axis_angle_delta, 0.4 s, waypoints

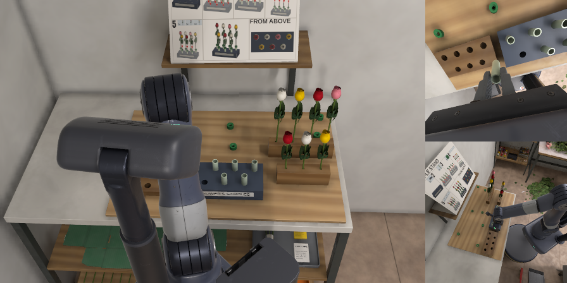R 400 -215 991, 0 0 -100, -71 -71 0, 19. Base. Camera -423 293 2014, 54 -43 -72, -66 -75 -5

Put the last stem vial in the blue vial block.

position: -6.2 -3.9 -0.7; rotation: -0.54 0.84 -0.05 0.3; gripper: 1.3
